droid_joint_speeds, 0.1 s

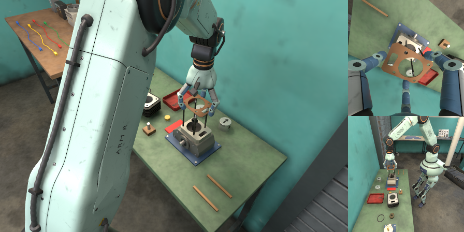R joints 2 25 93 0 54 -66, 512 -18 215, 0 0 -100, 44 90 0, 90, tips 0 -55 147, 45 25 146, -45 26 147. Torso joints 280. Base. Camera -47 -167 712, 66 28 -70, 40 -92 0

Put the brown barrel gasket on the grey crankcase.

[-0.01, 0.03, 0.01, 0.00, -0.04, 0.01, 0.47, 0.000, 0.000, 0.000, 0.000, 0.000, 0.000, 0.000, 0.000, 0.000, 0.000, 0.000, 0.000, 0.00]
